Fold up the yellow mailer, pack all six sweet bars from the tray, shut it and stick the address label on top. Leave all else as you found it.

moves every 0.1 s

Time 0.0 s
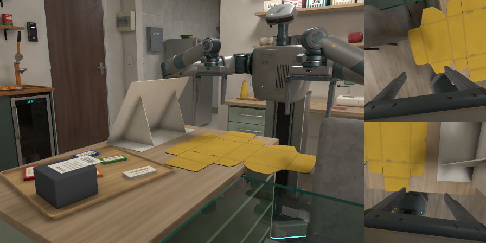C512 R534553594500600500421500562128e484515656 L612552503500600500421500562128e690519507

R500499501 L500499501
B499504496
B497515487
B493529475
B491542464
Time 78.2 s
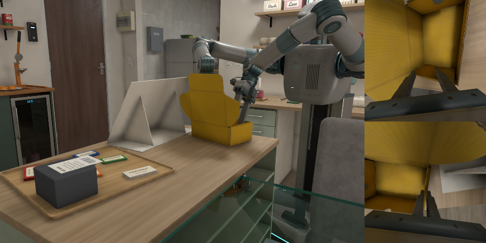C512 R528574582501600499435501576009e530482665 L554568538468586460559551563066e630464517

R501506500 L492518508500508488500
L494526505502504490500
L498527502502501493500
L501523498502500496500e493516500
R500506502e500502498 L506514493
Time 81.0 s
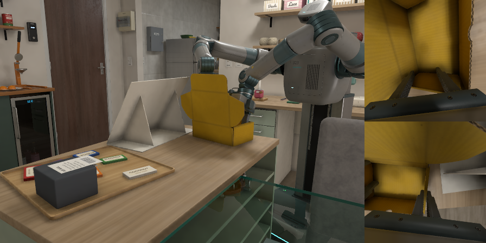C512 R528574582501600498434502575009e530482664 L555582537476591466566541563073e627474515

R501506500 L502487502495498500500
R502506500 L499482501493499506500
R503505500 L499478501491500511500e500481512
L499476500491499512500e500481512
L500479498492498511500e500485510
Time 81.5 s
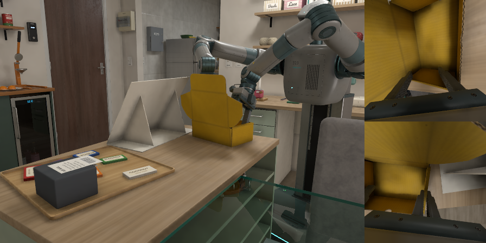C512 R528574581500600499434500575009e530482663 L555574538469585458561552560087e626467519

L501486496497494509500e501493503
R501505501 L503494494501492507500
L504499495502493504500
hold
hold
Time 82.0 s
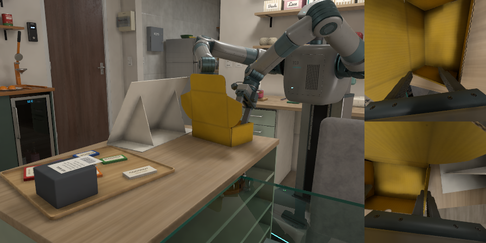C512 R528574581500600499434500575009e530481663 L556571537465581454551558564087e627465519

hold
R499505503 L502501495
R498505504 L503503492499502500500
R498505505 L504507492
R497505505 L504513493499501499500
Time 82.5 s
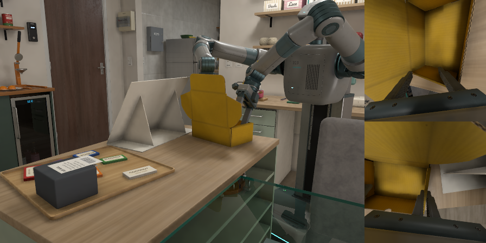C512 R528574581500600499434501575009e530482663 L556571537463581455550558564087e628466518

L504519493
R498505504 L504522493
R499505503 L503517496498500499500
R500505502 L503519496500499498500
R501505501 L502519497501498497500
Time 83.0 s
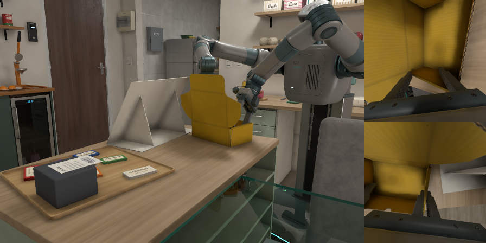C512 R528574581500600499435501576009e530482663 L556574536461579452548562562090e626469518

L501519498503498496500
L501519499504498496500
R501505501 L501519499505499495507
hold
hold
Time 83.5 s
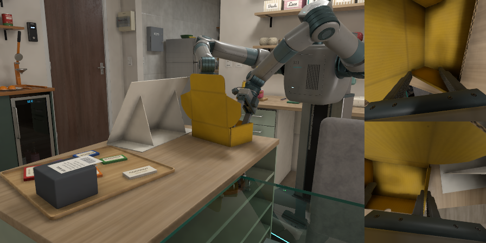C512 R528574581500600499435500576009e530482663 L555575536461577450546563562090e625470519

hold
hold
L502518500
L501515500
L500506500
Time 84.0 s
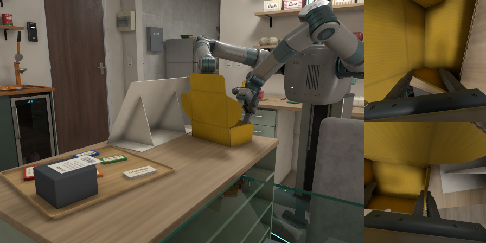C512 R528574581500600499435500576009e530482663 L555575536461577450546563562090e625470519

L498497500506501495500e506494496
L498487500506500497500
L498480500507495502500
L503479499513484509500
L508485497521472514500
